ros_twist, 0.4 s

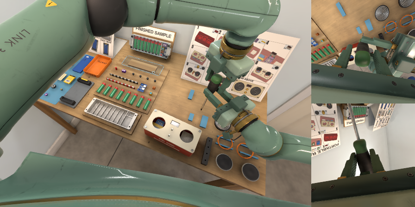R 438 -123 237, 79 61 -9, -61 79 1, 31. L 440 -123 270, -1 1 -100, -78 -62 1, 50. Base. Camera 110 12 637, 52 9 -85, 17 -99 0

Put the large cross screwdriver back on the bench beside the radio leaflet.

right_twist: {linear: {x: 0.005, y: -0.007, z: -0.006}, angular: {x: 0.02, y: 0.03, z: -0.04}}
right_gripper: {position: 0.021}
left_twist: {linear: {x: 0.004, y: 0.022, z: 0.128}, angular: {x: 0.00, y: 0.00, z: 0.00}}
left_gripper: {position: 0.051}
cmd_vel: {linear: {x: 0.000, y: 0.000}, angular: {z: 0.000}}
